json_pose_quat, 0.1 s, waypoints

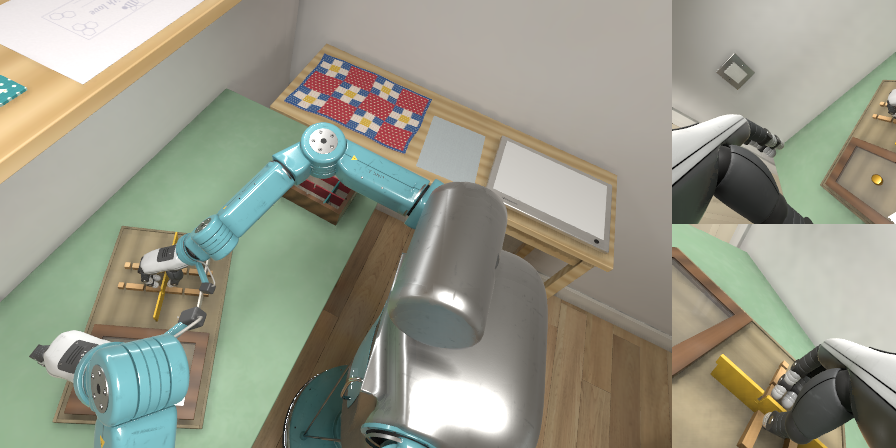R 615 7 863, 6 2 -100, 94 33 6, 16, tips 15 31 125, 21 62 126, 4 62 125. L 505 260 1156, 0 0 -100, -100 0 0, 96, tips 15 12 123, 21 -106 124, 4 -106 125. Base. Camera 273 341 1779, 4 -58 -81, -92 -33 19
{"right": {"position": [0.615, 0.007, 0.863], "rotation": [0.019, 0.578, 0.815, 0.026], "gripper": 0.016, "thumb": [0.015, 0.031, 0.125], "index": [0.021, 0.062, 0.126], "middle": [0.004, 0.062, 0.125]}, "left": {"position": [0.505, 0.260, 1.156], "rotation": [0.000, 0.707, -0.707, 0.000], "gripper": 0.096, "thumb": [0.015, 0.012, 0.123], "index": [0.021, -0.106, 0.124], "middle": [0.004, -0.106, 0.125]}, "base": [0.000, 0.000, 0.000]}

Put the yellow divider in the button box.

{"right": {"position": [0.615, 0.007, 0.855], "rotation": [0.019, 0.577, 0.816, 0.026], "index": [0.021, 0.061, 0.126]}, "left": {"position": [0.504, 0.260, 1.156]}, "base": [0.000, -0.001, 0.000]}
